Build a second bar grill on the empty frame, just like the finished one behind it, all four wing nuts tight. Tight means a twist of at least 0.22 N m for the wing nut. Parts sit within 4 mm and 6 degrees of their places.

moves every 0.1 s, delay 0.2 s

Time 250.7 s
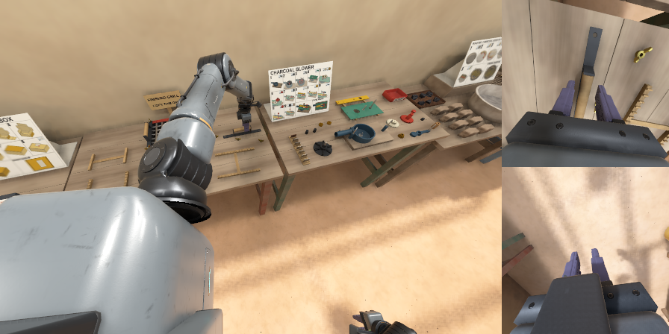C558 R601714211500600500509500400024e549615169 L492690440501600501526500403037e475572378 E585558

hold
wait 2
R500503500 L500503500
R500507500e500505502 L500506500e500507500
R500507500e500507500 L500507500e500508500
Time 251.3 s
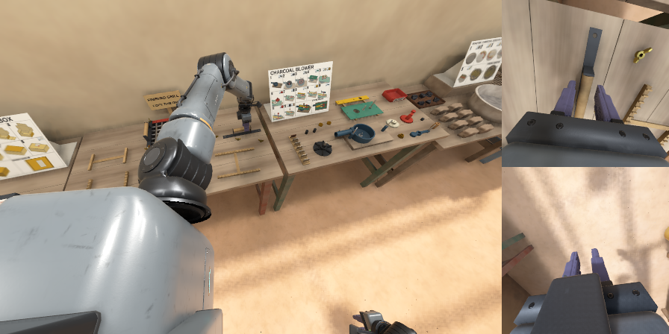C558 R601714211500600500509500400024e549615169 L492690440501600501526501403036e475572378 E585558

Le500505500
hold
L500500500
R499501500
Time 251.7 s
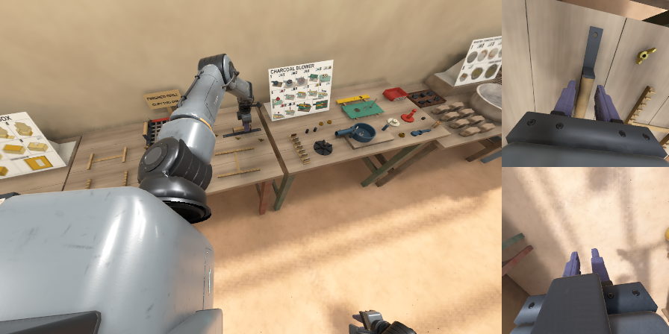C558 R601714211500600500509500400024e549615169 L492691440500600501526500403036e475573378 E585558

hold
L500500499500500500464
hold
hold
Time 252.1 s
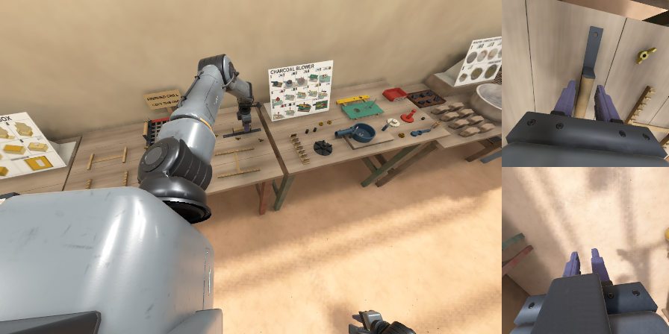C558 R601715211500600500509500400024e549615169 L492691440500600501526501403036e475573378 E585558

hold
hold
hold
hold
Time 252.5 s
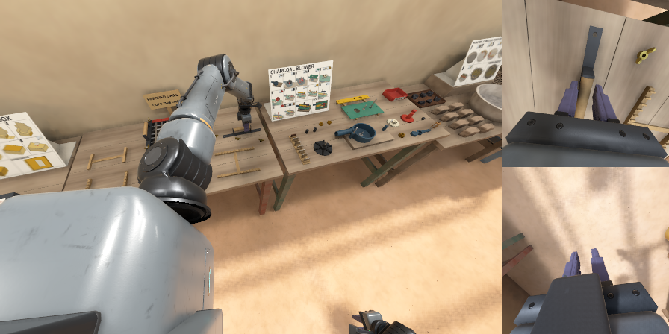C558 R601715211500600500509500400024e549615169 L492691440500600501526501403022e475573378 E585558

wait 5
L500496501
L501490501
L500483500
Re501500500 L499477500e499479499
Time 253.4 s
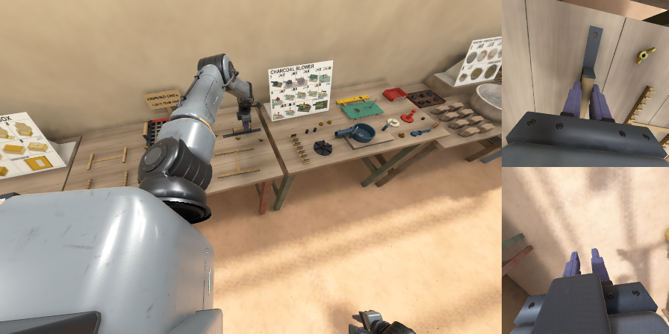C558 R601715211500600500509500400024e549615169 L492691440501600501526501403019e475573378 E585558

L497474497e502471498
L493471494500498501500
L487474490499493501500
L481479485499488501500
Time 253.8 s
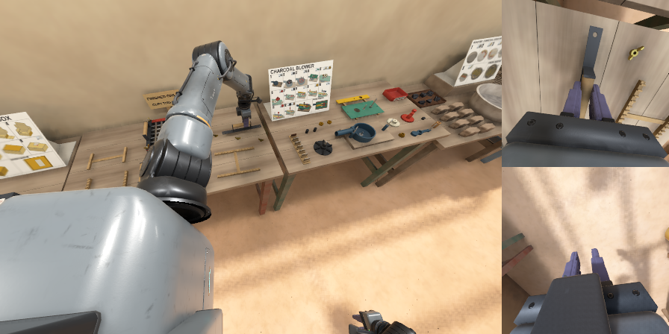C558 R601715211500600500509500400024e549615169 L492683440501600501526501403019e473563377 E585558

L477482481500485500500
L476483478500484500500
L475484476499484501500
L474486475499484501500
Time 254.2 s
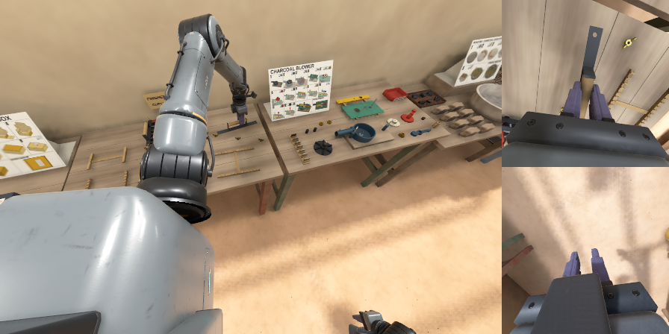C558 R601715211500600500509500400024e549615169 L485672433500600501541501409019e469549375 E585558

L476489476499483500500
L479492477499483500500
L481495478500484500500
L481496480500484501500
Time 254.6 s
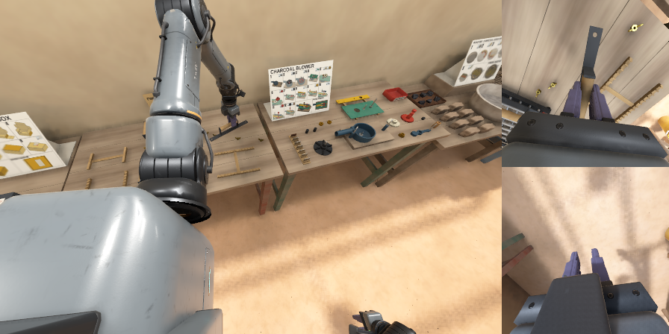C558 R601715211500600500509500400024e549615169 L475666424500600500560500420019e463537371 E585558

L480497480499484501500e496488493
L480497479499484500500
L481498479500484500500
L481499479500484501500
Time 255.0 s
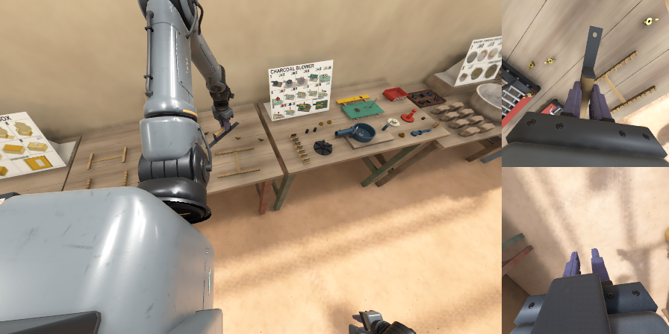C558 R601715211500600500509500400024e549615169 L465664413500600500580500440019e458531368 E585558

L481499479500484501500
L481499479500484500500
L481499480499484500500
L480500479499484500500
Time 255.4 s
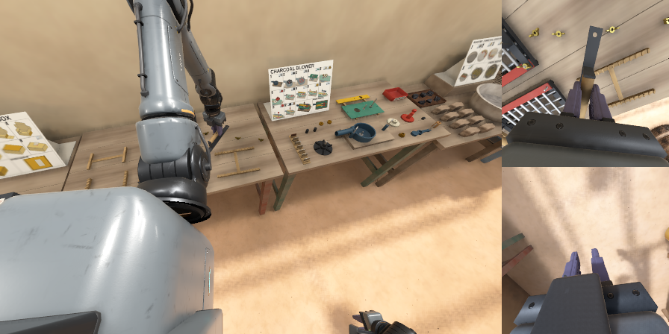C558 R601714211500600500509500400024e549615169 L457664405499600500591501459019e454527365 E585558

L480499479500484500500
L481499480500484500500
L481499479500484501500
L481498479500483501500
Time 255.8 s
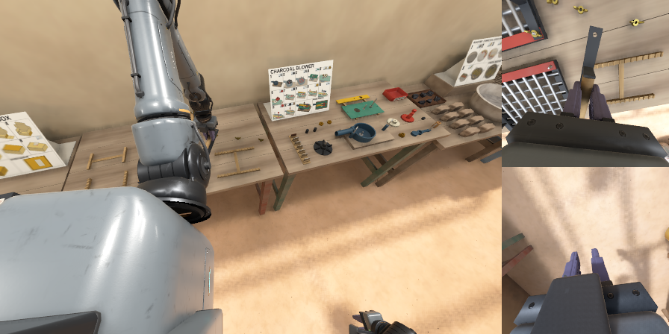C558 R601714211500600500509500400024e549615169 L448664394500600500599500486019e449524362 E585558

L482499480500484500500
L483501481499485500500
L485503484499487500500
L489505488500491500500
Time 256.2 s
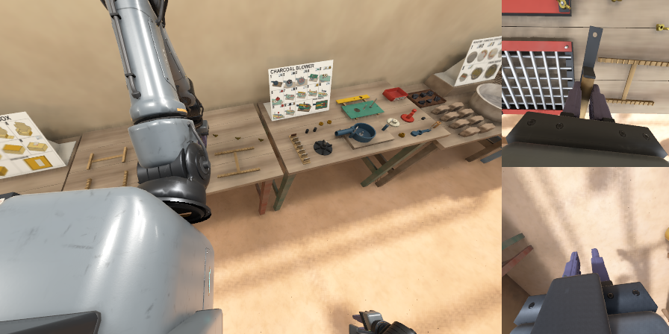C558 R601714211500600500509500400024e549615169 L440664385499600500599501511019e445522359 E585558

L491508491500495500500
L492511493
L493513495
L495514496
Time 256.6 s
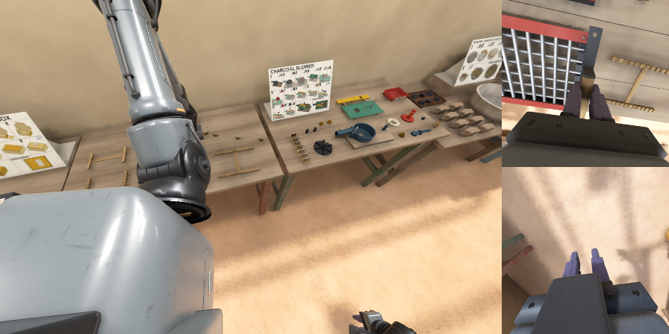C558 R601714211500600500509500400024e549615169 L434666379499600500597501526019e442523359 E585558

L496513497
L497511497
L498507498
L499503499
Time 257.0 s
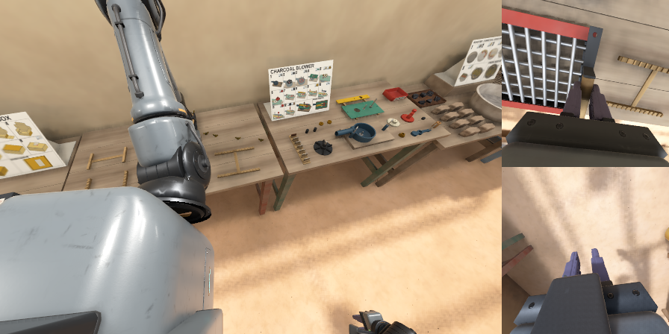C558 R601714211500600500509500400024e549615169 L432673377499600500597501526019e441529362 E585558

hold
hold
hold
L499500501
L499501501
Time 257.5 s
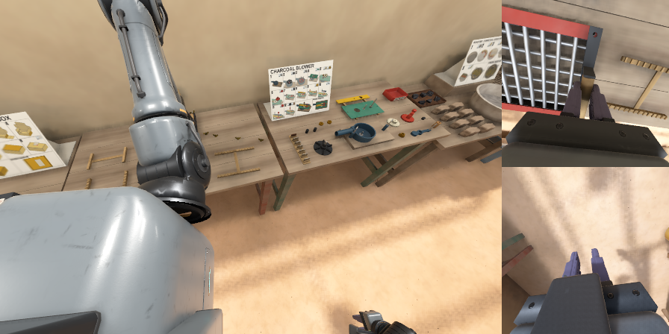C558 R601714211500600500509500400024e549615169 L431675377499600500597501526019e441531364 E585558

L499502501500499500500
L499502501
hold
hold
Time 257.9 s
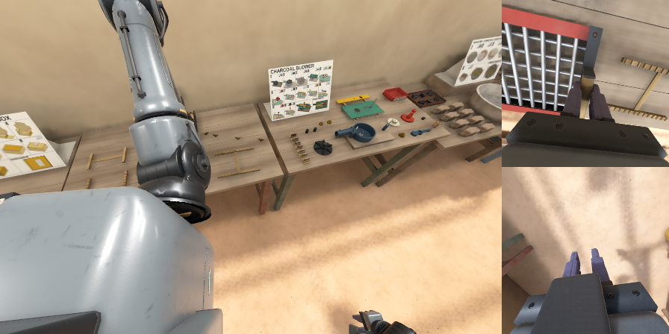C558 R601714211500600500509500400024e549615169 L431676377499600500596501527019e441531364 E585558

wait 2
L500500500
L500501500
L500502500
hold
L499501501
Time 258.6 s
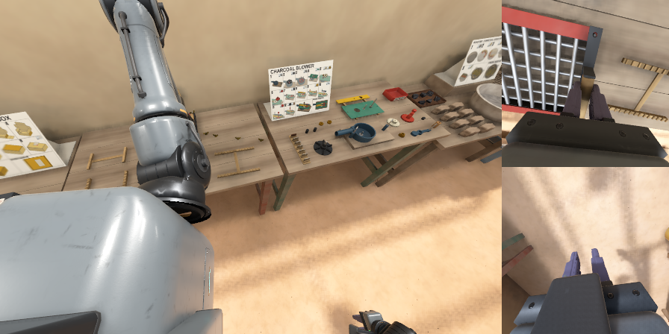C558 R601714211500600500509500400024e549615169 L431676377499600500596501527019e441532364 E585558

L499501501
L500501500
L500501500
L500501500
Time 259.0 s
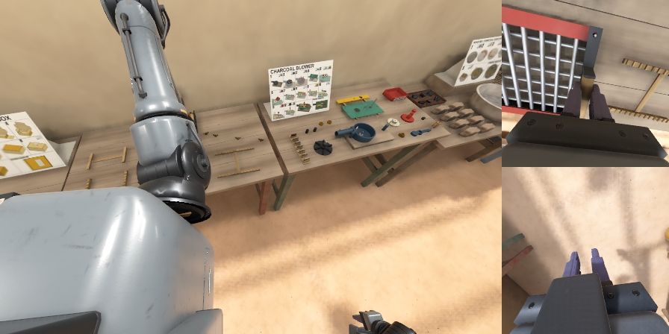C558 R601714211500600500509500400024e549615169 L430677377499600500596501527019e441533365 E585558

L500501500
hold
hold
hold
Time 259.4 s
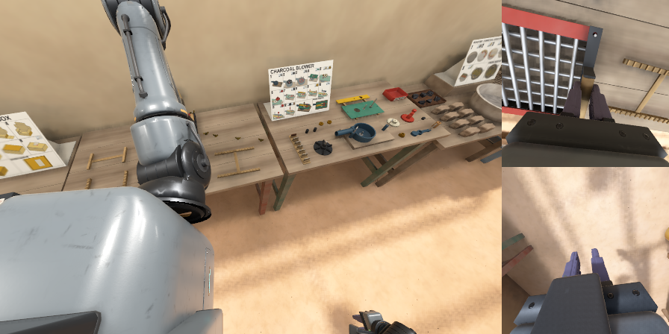C558 R601714211500600500509500400024e549615169 L430678377499600500596501527019e441534365 E585558

L500500500
L500502500
L500503500
L500504500
L500504500
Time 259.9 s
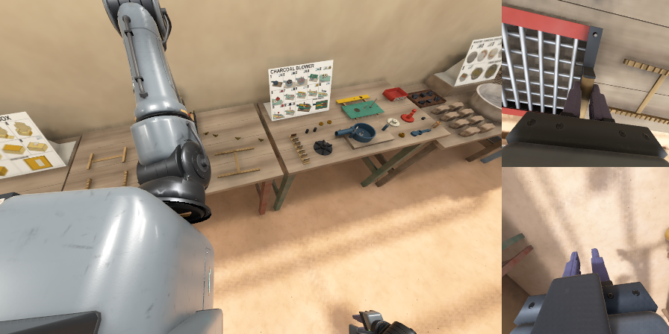C558 R601714211500600500509500400024e549615169 L430679377499600500596501527019e441534366 E585558

L500503500
L500502500
hold
L500501500
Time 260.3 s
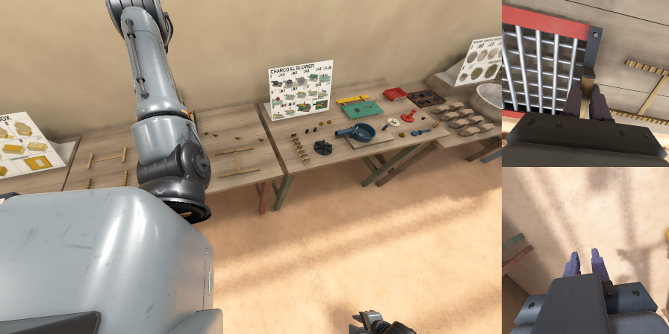C558 R601714211500600500509500400024e549615169 L430680377499600500596501527019e441536366 E585558

hold
L499501500
L499502500
hold
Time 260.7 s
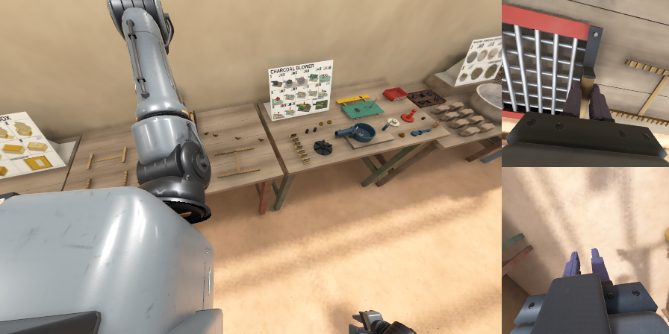C558 R601714211500600500509500400024e549615169 L431681377499600500596501527019e441537367 E585558

L500499500
hold
hold
hold
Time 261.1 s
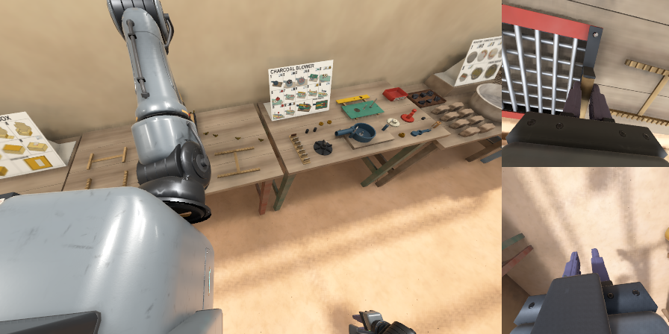C558 R601715211500600500509500400024e549615169 L431681377499600500596501527019e441537367 E585558

hold
hold
L499500500500500500523
hold
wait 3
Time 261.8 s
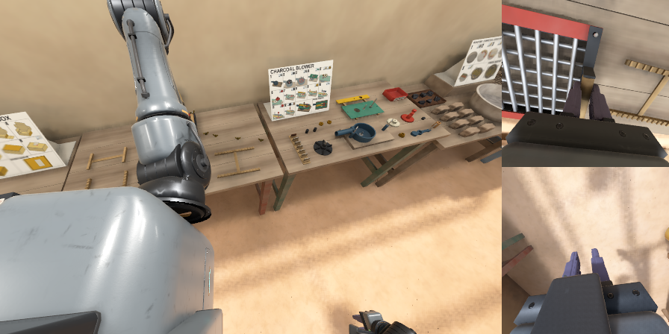C558 R601714211500600500509500400024e549615169 L430681377499600500596501527019e441537367 E585558

hold
hold
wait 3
L500498500
L500495500
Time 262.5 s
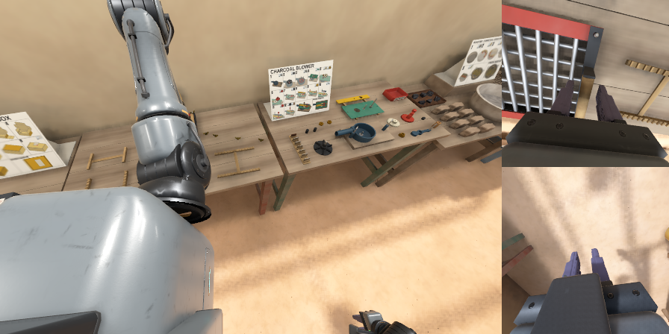C558 R601714211500600500509500400024e549615169 L430681377499600500596501527042e441537367 E585558

L501490500
L501484500
L501480500
L500479500
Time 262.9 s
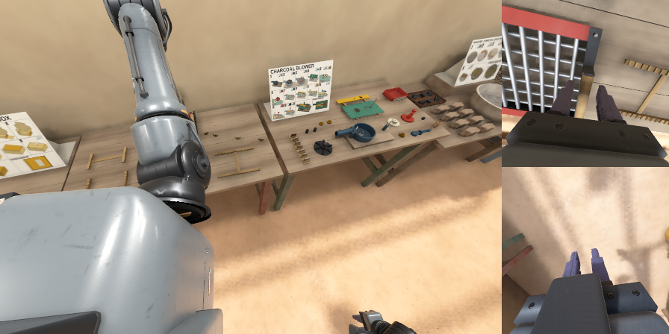C558 R601714211500600500509500400024e549615169 L430678377499600500596501527042e441534366 E585558

L500483500
L500489500
L499494500
hold
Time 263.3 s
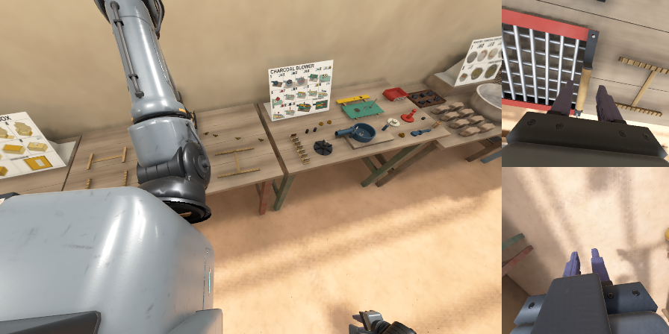C558 R601715211500600500509500400024e549615169 L431670377499600500596501527042e441527361 E585558

hold
hold
L501500502500499500500
L502500506500497500503
L504501511500494500500
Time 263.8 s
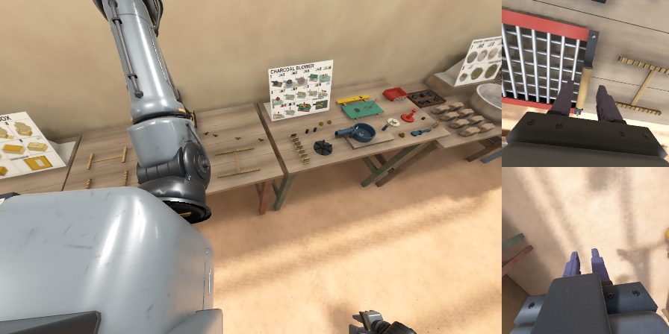C558 R601714211500600500509500400024e549615169 L430669377499600500596501527042e442525360 E585558

L506502517500490500500
L507501522500487500500
L509501525500485500496
L510502527500484500500
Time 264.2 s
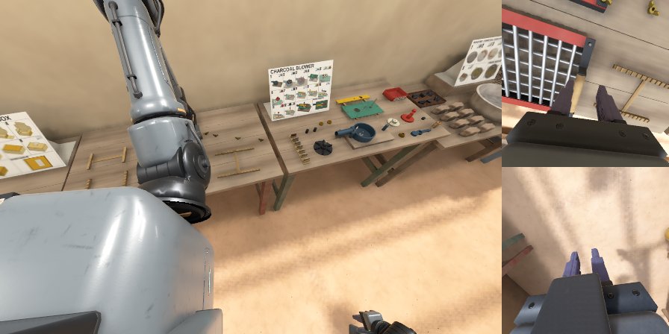C558 R601714211500600500509500400024e549615169 L432669383499600500592501538045e441526361 E585558

L509502528500484500500
L508502528501484500500
L508502528501484500497
L509502528500484500500
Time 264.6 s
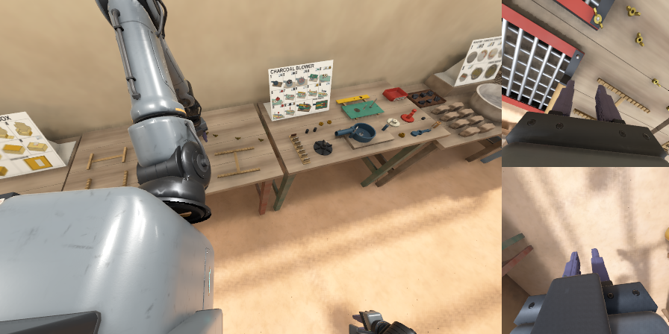C558 R601714211500600500509500400024e549615169 L436670393499600499582501557040e441530363 E585558

L510502528500484499500
L509501528500484499500
L508502527500484500497
L509505525501485500500
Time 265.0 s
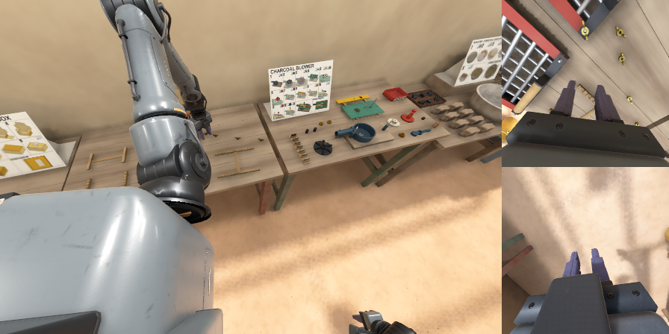C558 R601714211500600500509500400024e549615169 L440671407500600500563500577037e441535366 E585558

L508509523501486500500
L506513523500488500500
L505516522500490500500
L504520520500491500500
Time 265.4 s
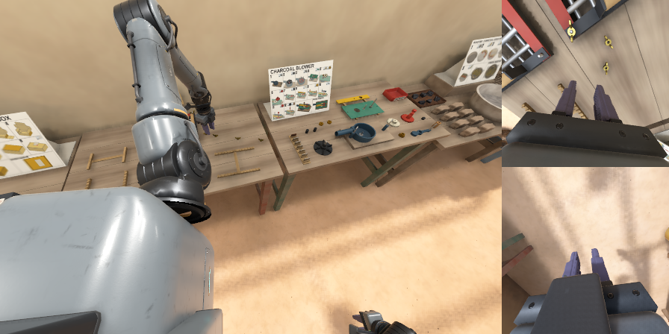C558 R601714211500600500509500400024e549615169 L443673417500600500546500589034e441542369 E585558

L503524518500492500500
L503526516501493500500
L503524514501494500500
L502518510500496501500
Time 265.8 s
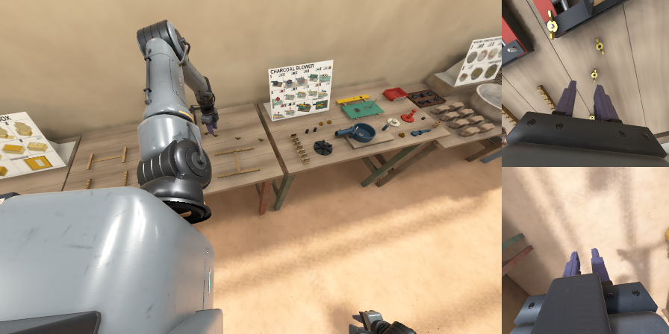C558 R601714211500600500509500400024e549615169 L445682426500600499533501594034e444554374 E585558

L502511506500497501500
L501504503501498500500
hold
hold
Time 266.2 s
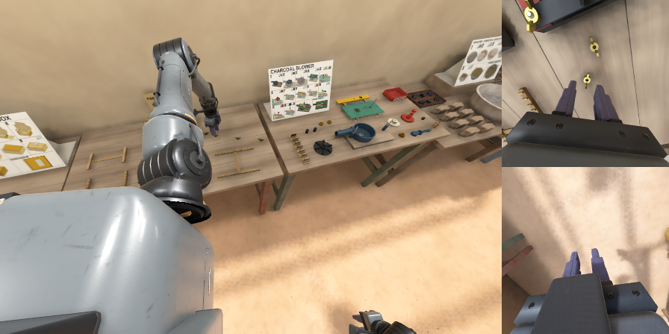C558 R601714211500600500509500400024e549615169 L446690431500600499526501597034e448563376 E585558

L500500500
L500501500500500500503
L498504501500499500500
L497507501500497500495
L496511501500496500500
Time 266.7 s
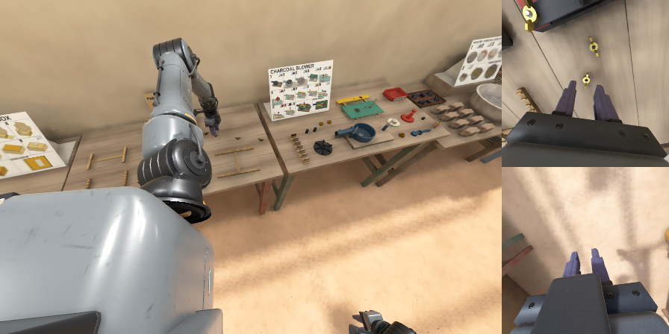C558 R601714211500600500509500400024e549615169 L446690431500600500526500597034e448563376 E585558

L497513502500497500489
L498512501500498500500
L499510500500499500497
L500509500
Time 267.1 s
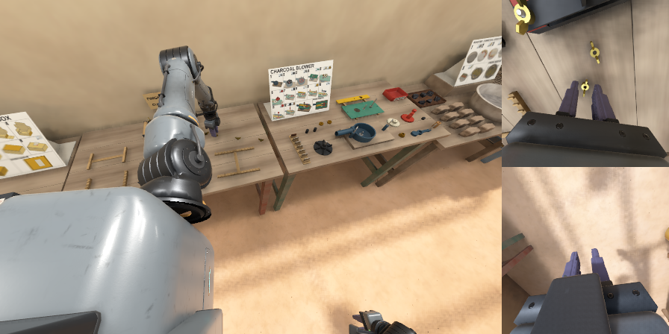C558 R601714211500600500509500400024e549615169 L445695431500600500521500598026e450568377 E585558

L500507500
L500504500
hold
hold
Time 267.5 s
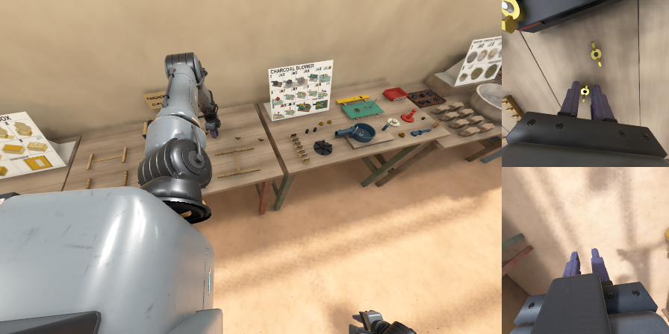C558 R601714211500600500509500400024e549615169 L445699431500600500521500598024e451571377 E585558

hold
L500500500500500500476
hold
hold
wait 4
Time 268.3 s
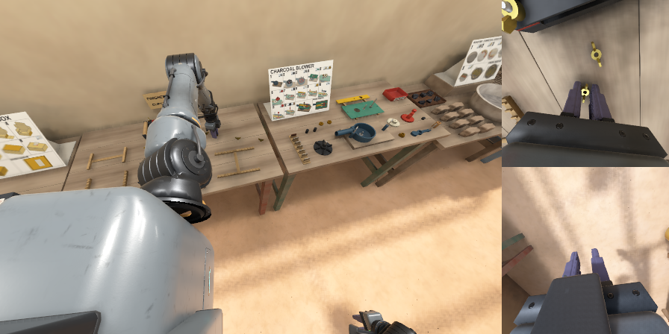C558 R601714211500600500509500400024e549615169 L445699431500600500521500598014e452572377 E585558

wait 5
L500495500500498500500
L500490500500495500500
L500481500500490500500
L499474500500486500500
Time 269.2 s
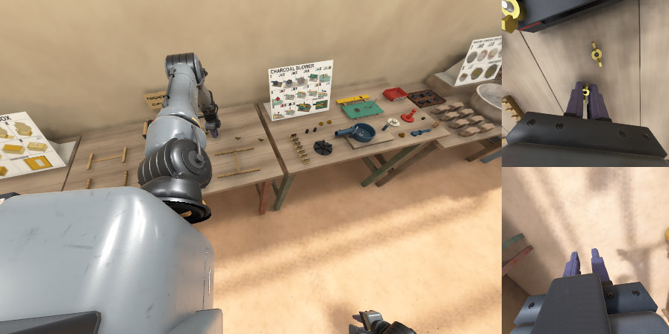C558 R601714211500600500509500400024e549615169 L445698431500600500519500598013e451571377 E585558

L497471498500485500500
L496473495500484499500
L496479492499483499500
L495485491499483500500
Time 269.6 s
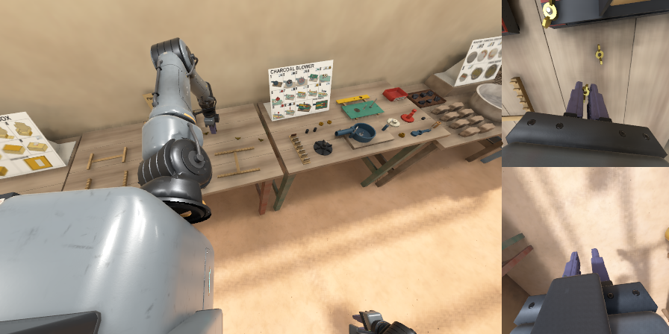C558 R601715211500600500509500400024e549615169 L444688431500600500501500600013e446562375 E585558

L495490491500483500500
L495493490500483500500
L494495488499483500500
L493496487499484500500e485494493
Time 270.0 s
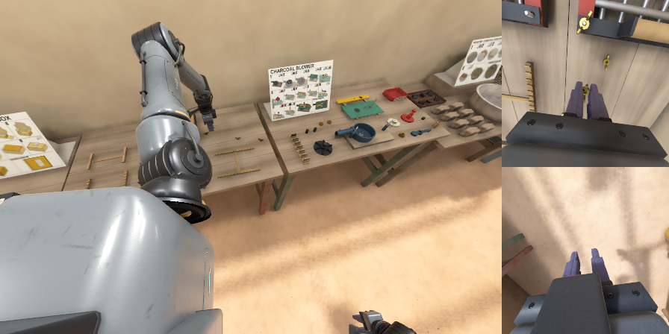C558 R601714211500600500509500400024e549615169 L442680427500600500475500597013e440554373 E585558

L492497486500484500500
L491498486500483500500
L491498486500483500500
L492498486500483500500
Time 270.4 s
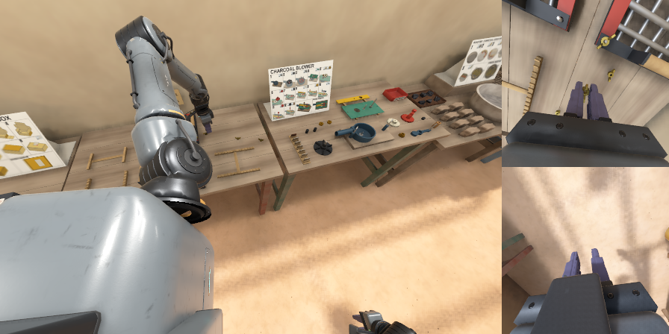C558 R601714211500600500509500400024e549615169 L440679423501600500454500589013e434551370 E585558

L491499486500483500500
L491499486499484500500
L492498486499484500500
L491497486500483500500
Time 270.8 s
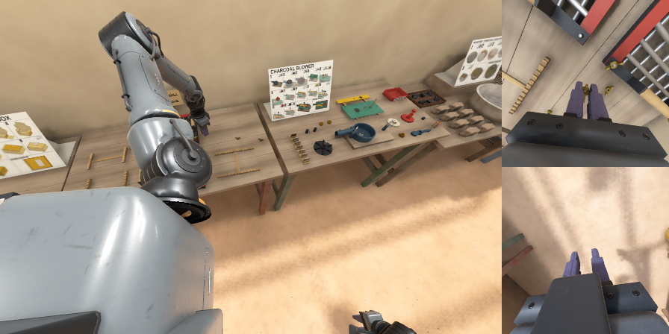C558 R601714211500600500509500400024e549615169 L435678415500600500430500571013e428549366 E585558

L491497486500483500500
L490498486500483500500
L491498486500483500500
L492498487500484500500
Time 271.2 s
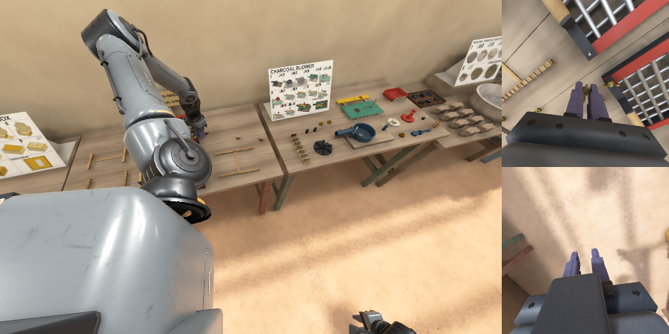C558 R601714211500600500509500400024e549615169 L431677409500600500414500551013e422547363 E585558

L494500488500485500500
L494502488500486500500
L494506489499488500500
L494510490500489500500
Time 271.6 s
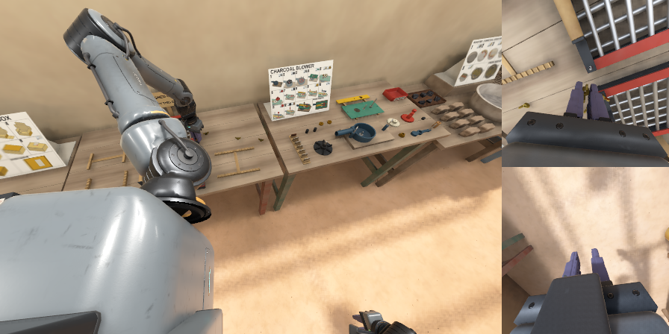C558 R601714211500600500509500400024e549615169 L428676403500600500404500528013e417546358 E585558

L495510492500491500500
L496508493500494500500
L498505497500497500500
hold
